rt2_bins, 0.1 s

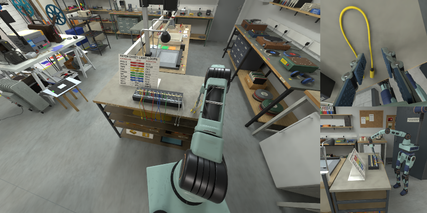R 537 -315 898, -20 16 -97, -62 -78 0, 39. Base. Camera -3 122 1589, 64 -10 -76, -16 -99 0

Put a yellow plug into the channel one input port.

0 128 128 131 128 128 128 181 128 128 128
